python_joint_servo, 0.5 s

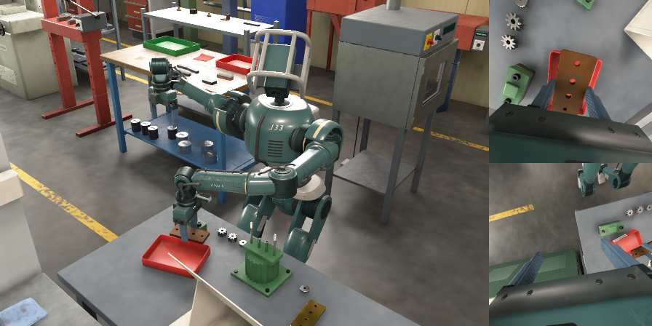R joints 149 71 -110 115 -57 115 -132, 309 -330 1165, 0 0 -100, 0 100 0, 110. L joints 93 10 -95 72 94 -87 -9, 517 10 929, -1 0 -100, 95 32 0, 56. Torso joints 364. Base. Camera 1287 913 1867, -66 -57 -50, -65 76 0
right.servo_j([2.601, 1.245, -1.912, 2.003, -0.990, 2.008, -2.309])
right.gripper.move(0.110)
left.servo_j([1.618, 0.176, -1.652, 1.257, 1.641, -1.522, -0.164])
left.gripper.move(0.056)
torso.move(0.364)
base.move(0.000, 0.000, 0.000)

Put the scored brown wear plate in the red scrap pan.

right.servo_j([2.604, 1.243, -1.910, 1.998, -0.986, 2.013, -2.308])
left.servo_j([1.533, 0.051, -1.718, 1.078, 1.608, -1.423, -0.162])
left.gripper.move(0.046)
torso.move(0.362)
